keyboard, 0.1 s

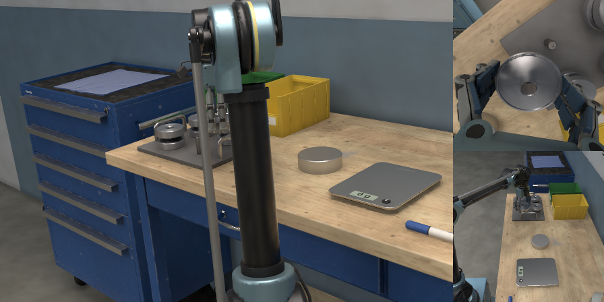R -61 458 1552, 0 100 0, 1 0 100, 95. Camera 570, -3 33 94, 100 9 0

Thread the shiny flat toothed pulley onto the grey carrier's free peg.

> a9 w4 x16
